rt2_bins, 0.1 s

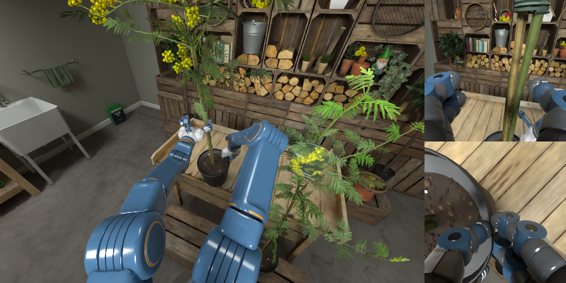R 239 -758 1053, 25 -29 -92, -75 -66 1, 0, tips 0 -14 117, 16 4 116, -15 5 118. L 340 -587 1371, 20 -97 10, -98 -19 10, 80, tips 0 52 116, 15 -50 118, -15 -50 118. Camera 18 -78 1771, 34 -68 -65, -90 -44 0

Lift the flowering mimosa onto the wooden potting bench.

0 127 124 126 128 127 129 255 128 128 128 128 128 128 128 128 128 133 143 125 128 128 128 77 128 128 128 128 128 128 128 128 128
